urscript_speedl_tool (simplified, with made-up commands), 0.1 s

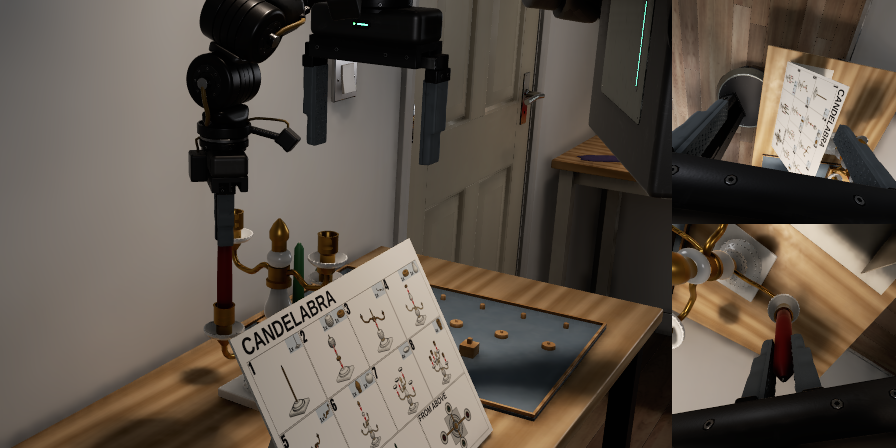R -138 416 1236, -1 100 0, 24 0 -97, 17. L 38 199 871, 0 100 0, -83 0 55, 110. Camera 1507, 1 31 95, 100 -3 0

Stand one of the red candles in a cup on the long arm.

right: speedl(in_tool([-0.005, 0.004, 0.074, 0.00, 0.00, 0.00]), a=5)
right: rq_move(236)
left: speedl(in_tool([0.000, 0.000, 0.000, 0.00, 0.00, 0.00]), a=5)
left: rq_move(0)
